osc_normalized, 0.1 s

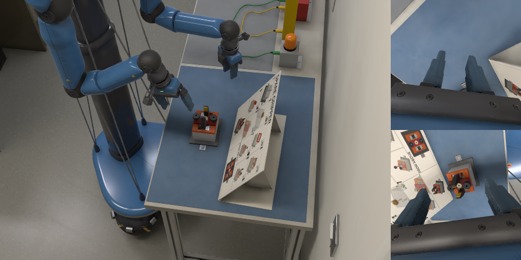R 367 -50 262, 27 16 -95, -89 -32 -31, 94. L 331 283 112, 1 0 -100, 96 -27 1, 36. Base. Camera 1196 -787 1682, -41 40 -82, 75 65 -6

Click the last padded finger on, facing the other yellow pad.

done
